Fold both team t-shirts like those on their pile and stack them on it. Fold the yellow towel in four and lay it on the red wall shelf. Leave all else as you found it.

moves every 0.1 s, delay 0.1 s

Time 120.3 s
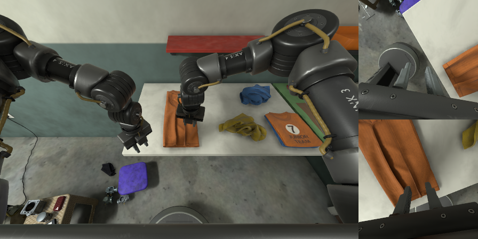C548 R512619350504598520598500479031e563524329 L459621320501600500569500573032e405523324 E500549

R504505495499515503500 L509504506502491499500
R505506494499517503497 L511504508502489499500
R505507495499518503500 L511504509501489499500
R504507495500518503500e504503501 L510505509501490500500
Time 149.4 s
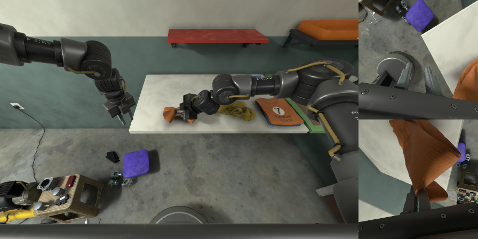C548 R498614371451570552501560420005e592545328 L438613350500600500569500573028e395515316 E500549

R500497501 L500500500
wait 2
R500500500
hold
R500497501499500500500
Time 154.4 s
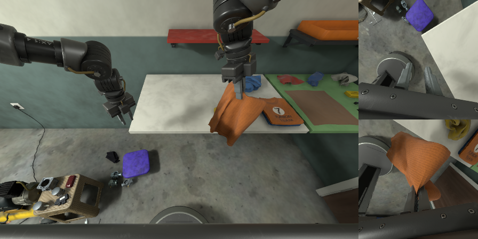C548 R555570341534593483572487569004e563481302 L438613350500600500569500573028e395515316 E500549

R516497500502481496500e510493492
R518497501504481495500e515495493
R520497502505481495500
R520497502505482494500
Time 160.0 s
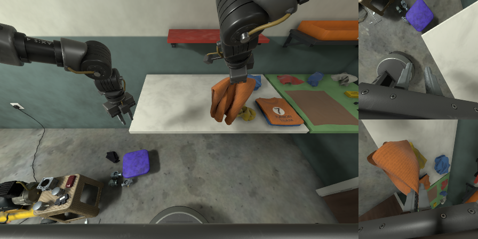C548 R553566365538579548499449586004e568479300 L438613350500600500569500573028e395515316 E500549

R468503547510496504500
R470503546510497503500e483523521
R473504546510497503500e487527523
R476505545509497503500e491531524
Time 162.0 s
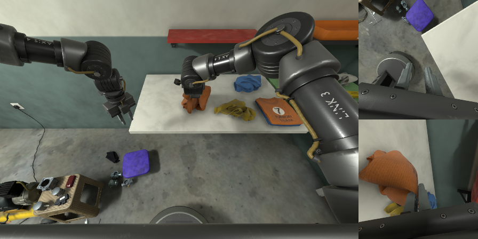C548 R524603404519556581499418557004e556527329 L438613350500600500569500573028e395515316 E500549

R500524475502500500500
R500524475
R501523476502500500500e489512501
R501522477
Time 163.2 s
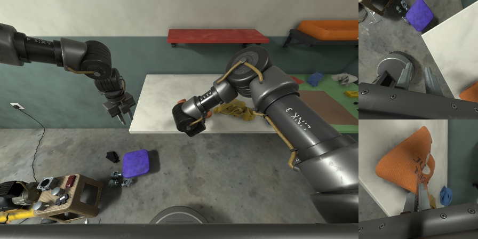C548 R524630374519556581499418557004e545542330 L438613350500600500569500573028e395515316 E500549

R500517478495500499500
R500515478495500500500
R501513479495500500500
R501511482495501500500e495503499
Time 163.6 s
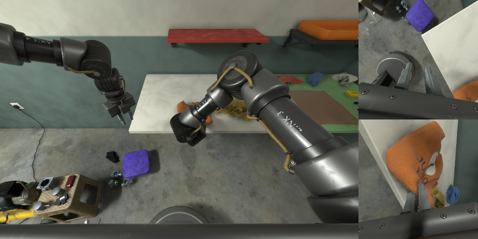C548 R525635366519561577499421562004e541543329 L438613350500600500569500573028e395515316 E500549

R501508487496501500500e492499498
R500504493
R500502496
hold
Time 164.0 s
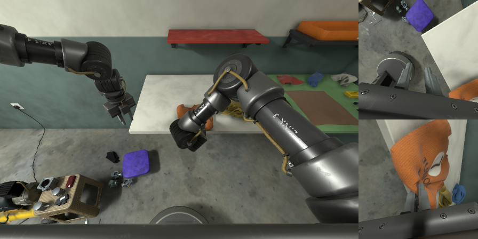C548 R525639360519564574500425566004e538545328 L438613350500600500569500573028e395515316 E500549

hold
hold
hold
R500500499500500500515
R500500498500500500509
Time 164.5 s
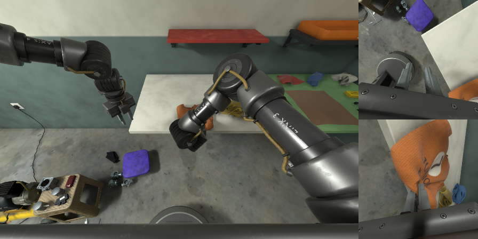C548 R525639360519564574500425566004e538544328 L438613350500600500569500573028e395515316 E500549

hold
R500500497500500500505
R499501497
R499501496500500500509
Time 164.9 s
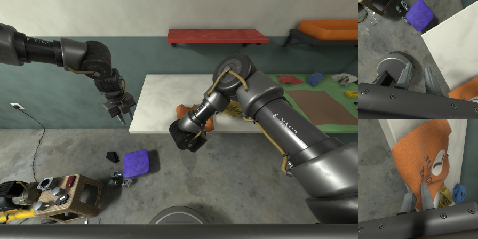C548 R525639359519564574500425566013e538544328 L438613350500600500569500573028e395515316 E500549

hold
R501500497500500500504
R501499494e494498498
R501498489500499500506e488495496
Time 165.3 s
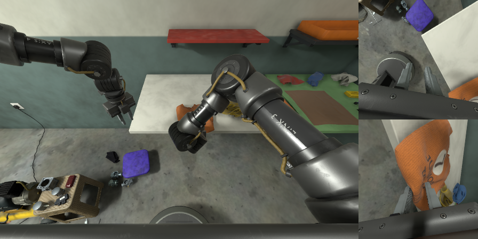C548 R524639358519565574500425566030e537545328 L438613350500600500569500573028e395515316 E500549

R500493485e484490494
R500488482499500500505e484485493
R501484483498499501500e486477492
R504482485496497503500e498469495
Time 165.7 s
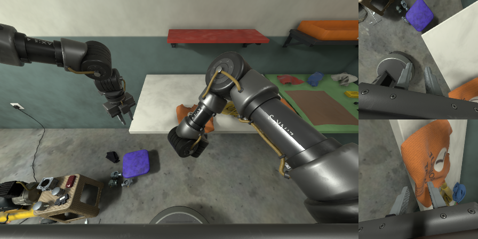C548 R525637353518565574499425566041e532542326 L438613350500600500569500573028e395515316 E500549

R516479487493495506500e528462503
R529476488490493508500
R538473491489492509500
R541472493490492509504
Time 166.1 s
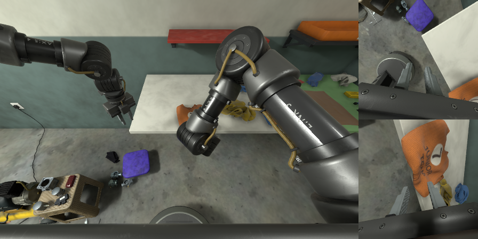C548 R530629347510572569500430572041e541528327 L439613350501600500569500573028e395515316 E500549

R540473495490493509500
R538475496490493509500
R532479499490498510500
R527484501491504510500e583507468
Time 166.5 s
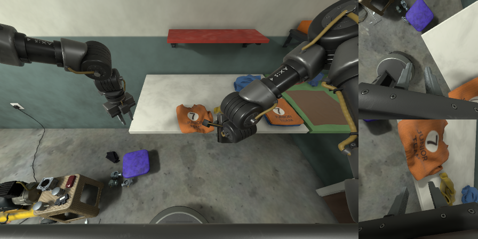C548 R545619345495581559500441581045e588518323 L438613350500600500569500573028e395515316 E500549

R523488505491510509500e557507473
R521491508490513508500
R519491513490514509500
R518492515490514509500
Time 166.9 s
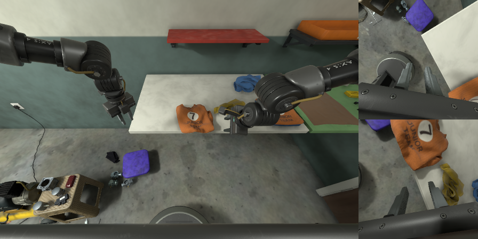C548 R555614346490586550515452587045e613519312 L438613350500600500569500573028e395515316 E500549

R517494518490513508500
R514496520490513508500
R510497518492511507500
R507499513495509505500
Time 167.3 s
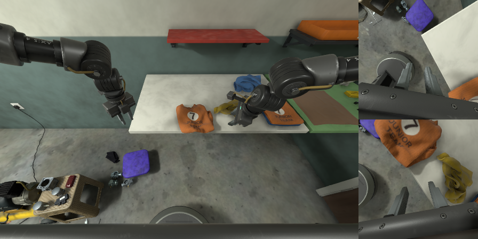C548 R561611353488591539536467587045e621519307 L438613350500600500569500573028e394515316 E500549

R504499507497505503500
hold
hold
R500500500
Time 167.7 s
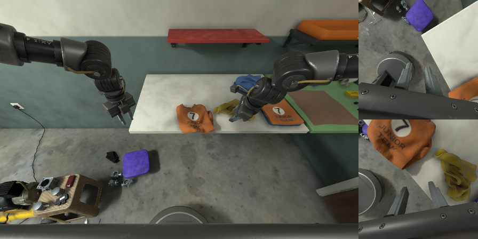C548 R563611356486592535544474586045e622520306 L438613350500600500569500573028e395515316 E500549

hold
R500500500500502500500 L500500499500499500504
R500500498500505501500 L502500499501497500500
R499500496499510503504 L504501498501494499503
R499500495499515504500 L507502497502491498500
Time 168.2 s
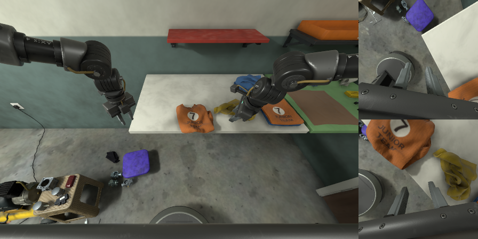C548 R563611356487592536547474585045e622520306 L439613350500600500567499574032e395515316 E500549

R499500494498518505500 L508502496502489497500
R498500493498520505497e495496503 L509502496503488497500
R498501493498520505500e495495503 L509501497502488497504
R498501493499520505500e494496504 L509502497502489498500
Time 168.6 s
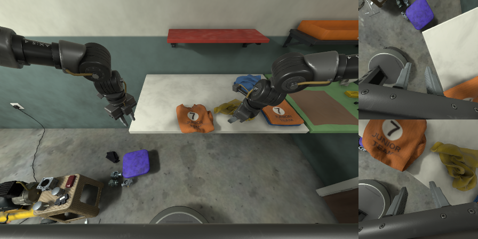C548 R563611354489592536566480572049e621520307 L442614349503600503557495582031e393516316 E500549

R498502494499520506500e495498503 L509502497502489498505
R498501493498520506500 L509502497503489497500
R499501493498520505500 L510501498503488497507
R498501494498519505500 L510502498502488497500
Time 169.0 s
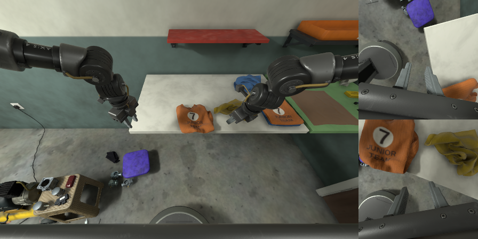C548 R562612352492592537584487552046e619519308 L445615348506600507543491590033e393518316 E500549

R497502495498519505506 L510502498502488497500
R498503496498520506500 L510503497502488497500
R498503496499520506500 L510503497503488497504
R498503495499519505497 L510503497503489498500
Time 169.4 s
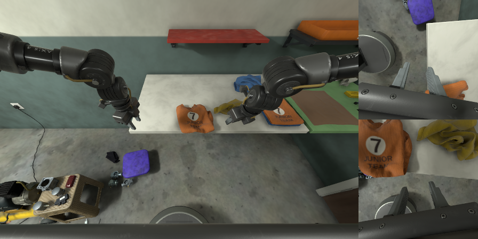C548 R561612349495593537596494528051e617519310 L449615347508599512527487595038e393519317 E500549

R498503494498519505500 L510502497502489498500
R498503495498520505500 L510502497502488497500e506500503
R498504495498520506500 L510503497502488497503
R498503496498520506500 L509503498503489497500
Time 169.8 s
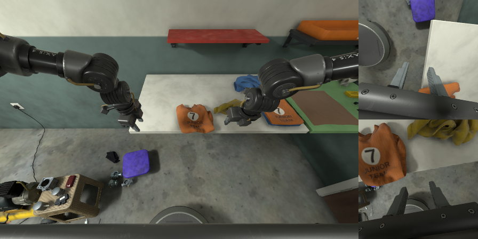C548 R560614348498593536600502502048e614519312 L453616346509598516512483598042e395520318 E500549

R498503495498519507503e496499502 L510502498503491497500
R497503496499518509500 L511502498504495498500
R496503496500517511503 L513503497505499498504
R496504496501517512500 L514503498506500498500
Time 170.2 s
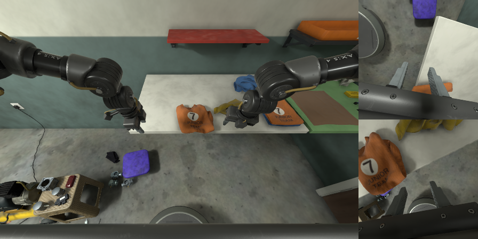C548 R559615346498594534596511476051e613519313 L457618345511597521499479598045e397521320 E500549

R496505496501516512500 L515503498506501498500
R495505496501516513500 L515503499506501498500
R494505496500516513500 L516504498506501499504
R494505497500516513500 L516504497506501498500
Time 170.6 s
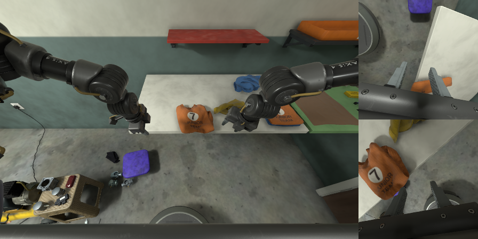C548 R558617344490593536586526456053e618524311 L462619344513595529499471596049e400523322 E500549

R495506496501516512504 L516504497506501498500
R496506497501516512500 L515504497506501498500
R496506497501516512500e508510496 L516504498506500498504e519502506
R496507498500516512500 L516504498506500498500
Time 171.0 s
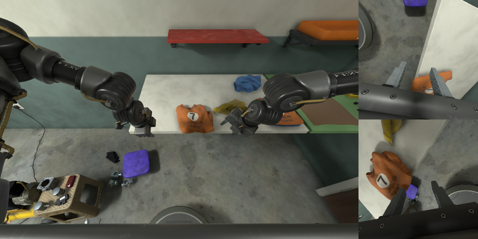C548 R556619343483590540568540439057e622529309 L469621343516592536500463593053e406525324 E500549

R496507498500516512500 L516505499506501498500
R497507499501517513500 L516506500506501499500
R496508499502516513506 L517507501507501498506
R495510500503513514500 L521508502509502497500
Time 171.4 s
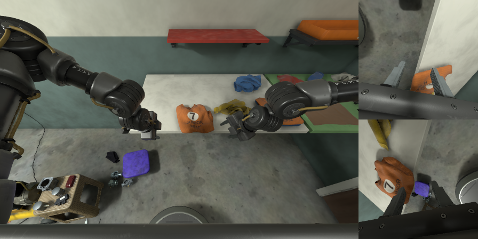C548 R554622343478587545545550426057e625533308 L475622343518588543499456590057e413526327 E500549

R493513502505510514511 L528512503511503495505
R491518506508507514500 L537516507514505494500
R490521509510505515506 L543519510516506493506e528537508
R490522512511505515500 L545522512517507492500e520546507
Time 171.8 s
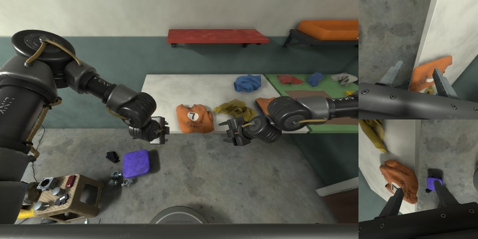C548 R551626344470579554524561424068e631545304 L485627344525580555500444583068e422535330 E500549

R492518514512505515504 L541522513517506492504e509549503
R492515515511504513500 L531519511515506493500e495543500
R493512516509503510500 L520514512513504495500e489534498
R493512518506502506500 L511511516508503497500e485525497
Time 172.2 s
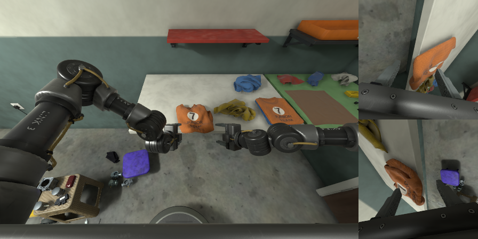C548 R548634348461566565508572431078e637566295 L500634348535566566500429571078e428552332 E500549

R493512518 L506510518e488520496
R493510519 L506508520e492513498
R494505518 L507504518e496508499
R495500517 L505500517e500502499
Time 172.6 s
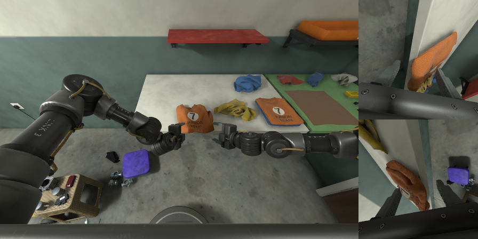C548 R545639355459559570501577436078e635573295 L505640355540558571500423564078e424561331 E500549

R495499515 L504498515e502498500
R495498515 L503498514e503497500
R495498514 L503498513e503497500
R496498512 L502498510
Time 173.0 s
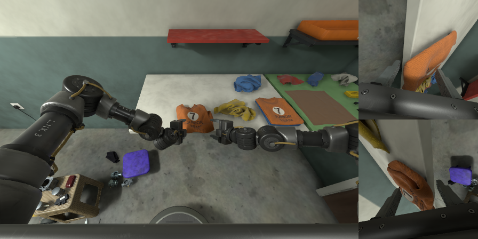C548 R544639362459558570501577436078e632573299 L507640362540558571500423564078e424561331 E500549

R497499507 L502499506
L501499503
R499500501
hold
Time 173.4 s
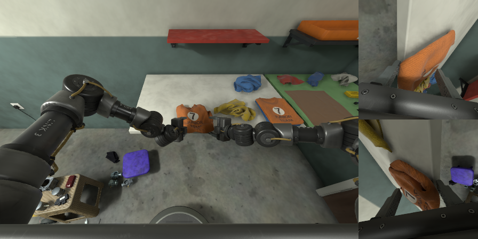C548 R542639365459558570501577436078e630572301 L508639365540558571500423564078e425560331 E500549

hold
R500502497500500500490 L500503497500500500488
R500505495500500500481 L500506495500500500476
R501506495 L500507494
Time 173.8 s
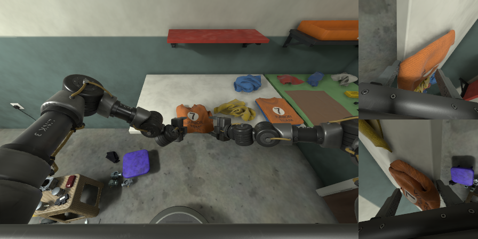C548 R542639365459558570501577436078e630572301 L508639365540558571500423564077e425560331 E500549

R500504497500500500475 L500504496500500500481
hold
R500498502501500500488 L500499500500499500490
R500496504 L500498502
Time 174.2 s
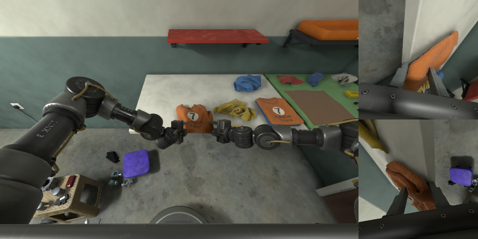C548 R542641363459559570501577436048e630574301 L508641363540558571500423564044e425562331 E500549

R501491509502500501490 L500496504500500499490
R501490511502501501490 L500497504
R500486514503501501490 L499497503500500500490
R499496505500500499490 L500498503500500500490
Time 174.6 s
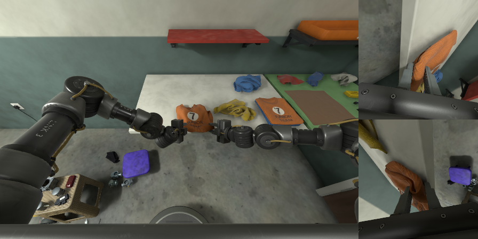C548 R543640365458558570500577436028e630573301 L508640364540558571499423564024e424561331 E500549

R499497502500500500490 L500498501500500500493
R500497501500500500491 L500498500500500500493
R499497501500500500491 L500498500500500500493
R500498501500500500491
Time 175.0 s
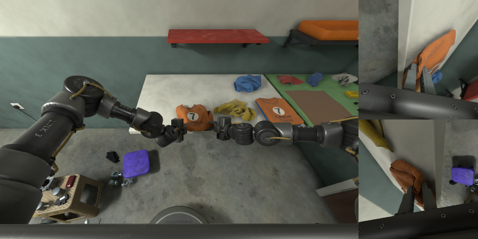C548 R542639366458558570501577436018e630572301 L508640364540558571499423564009e424561331 E500549

R499499500500500500492
R500500500500500500495
R500499500500500500495 L500498500
R500494500498500500495 L499492501499500500500
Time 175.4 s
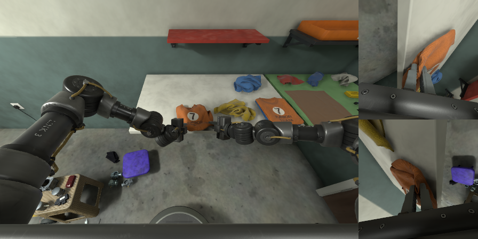C548 R542638366458558570501577436010e630572302 L508639365540558571499423564009e424561331 E500549

R500486500496500500500 L499485502496500500500e498487500
R499477501494500500500e499471509 L500476504494500500500
R499472502493500499500 L500470505493500500500
R500468503492500499500 L499467506492500500500
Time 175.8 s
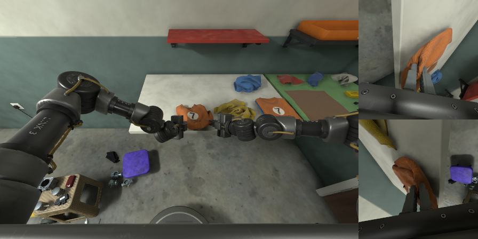C548 R542633366458561567500574433007e630566303 L508634365540561568499426567009e423556331 E500549

R502468504492500500500 L498467505492500500500
R503468505491500500500 L499467506491500500500
R504470506490500500500 L500467507490500500500
R503470507489500499500 L499467509489500500500e499466497
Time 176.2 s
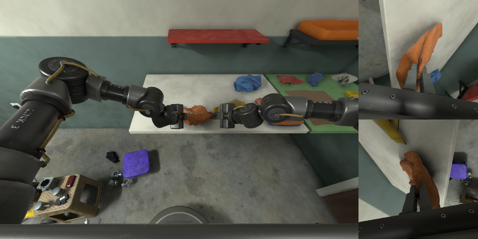C548 R543621368458568560501567426007e629553306 L507622368541568561499433575009e421546331 E500549

R503471507489500499500 L498467508489500500500e498468496
R501469507489500500500 L498466507490500500500e500471496
R501468507490500500500 L498467505490500500500e500476496
R500468506491500500500 L499468504491500500500e500475495
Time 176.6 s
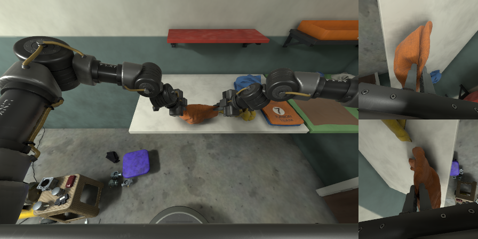C548 R544609371458576550501556417007e627542308 L507609371540576551499445583009e420534330 E500549

R500467505491500499500 L499468504491500500500
R500467505491500499500 L500467503492500500500
R500466505492500500500e487473503 L500466503492500500500
R500466505492500500500 L499465503492500500500
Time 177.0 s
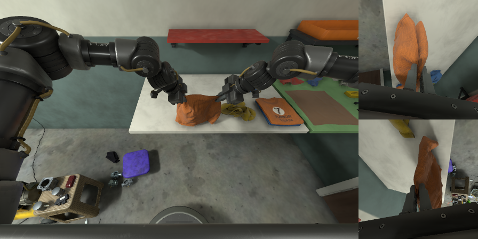C548 R544597373459582541501545411007e623532310 L506596372540581542499455589009e420525328 E500549

R501465504492500500500 L499465503492500500500
R501465502492500500500 L498465502492500500500
R501466499493500500500 L498467502493500500500
R500472498494500500500 L498473500494500500500
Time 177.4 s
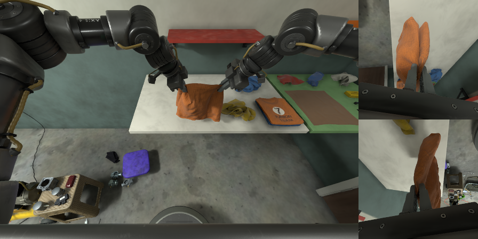C548 R544583374458585532501536407007e618522310 L506583373541585533499465594009e422517325 E500549

R500479498496500499500 L500480499496500500500
R500490499 L500489499
R500496500499500500500
hold
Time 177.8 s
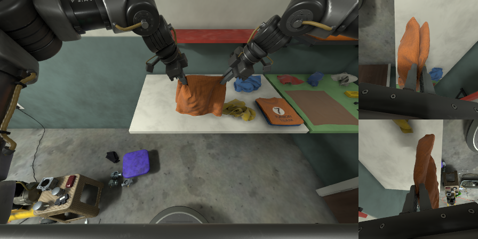C548 R544575374459587527501530405007e615517310 L506574373541587528499470595009e424513324 E500549

hold
hold
hold
hold
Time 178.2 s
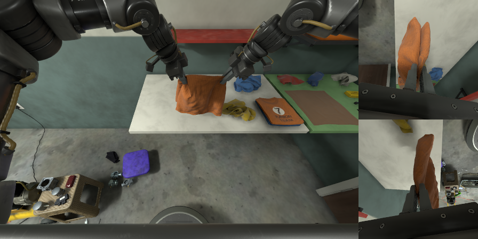C548 R544575374459587527501530405007e615517310 L506574373540587528499470595009e424513324 E500549

hold
hold
hold
hold
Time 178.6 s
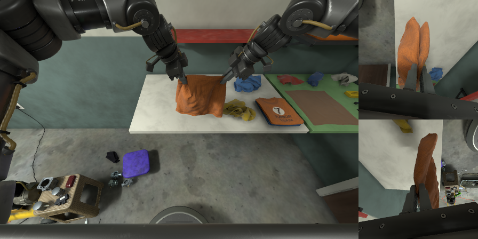C548 R544575374459587527501530405007e616517310 L506574373540587528499470595009e424513324 E500549

hold
hold
hold
hold
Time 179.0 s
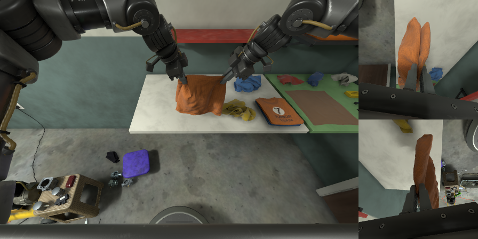C548 R544575374459587527501530405007e616517310 L506574373540587528499470595009e424513324 E500549

hold
hold
hold
hold
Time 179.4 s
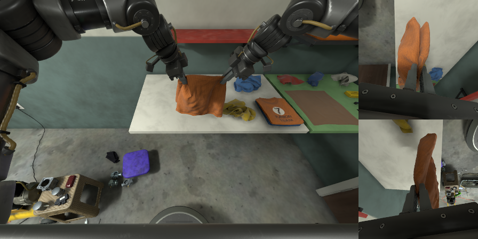C548 R544575374459587527501530405007e615517310 L506574373540587528499470595009e424513324 E500549

hold
hold
R498501509504500500500 L496501510504500500500
R495502521508500500500 L493502523508500500500
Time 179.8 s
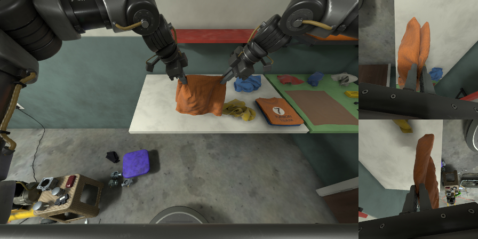C548 R544575374459587527501530405007e615517310 L506574373540587528499470595009e424513324 E500549

R491503534514500500500 L490505537514500500500e495506502
R489504543517500500500 L488507545517500500500e494509503
R488507548520500500500 L486508550520500500500e492513504
R487509549520500500500 L485509551520499500500e491517505
